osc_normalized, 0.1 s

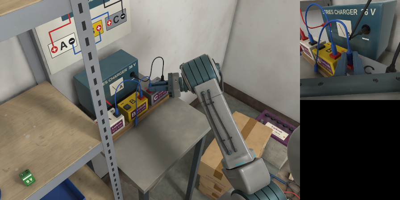R 670 -104 110, 62 77 -16, 78 -62 0, 12. Base. Camera -16 404 907, 56 -41 -72, -59 -81 -1

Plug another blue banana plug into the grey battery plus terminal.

[0.000, 0.000, 0.006, 0.000, 0.000, 0.000, 0.59, 0.000, 0.000, 0.000]
